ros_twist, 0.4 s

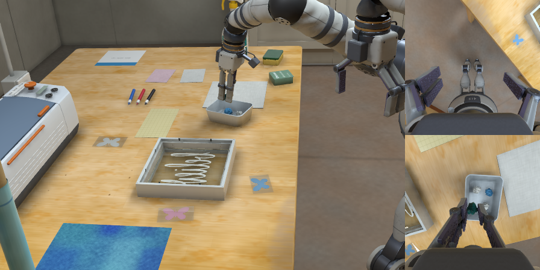R 256 -585 105, 9 -14 -99, -89 -45 -1, 22. L 343 -1 308, 0 0 -100, 0 -100 0, 120. Camera 1111 598 773, -47 -74 -48, -82 57 -8

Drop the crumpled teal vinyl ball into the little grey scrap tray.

right_twist: {linear: {x: -0.045, y: -0.031, z: -0.068}, angular: {x: -0.02, y: 0.02, z: -0.08}}
right_gripper: {position: 0.016}
left_twist: {linear: {x: 0.000, y: 0.000, z: 0.000}, angular: {x: 0.00, y: 0.00, z: 0.00}}
left_gripper: {position: 0.120}
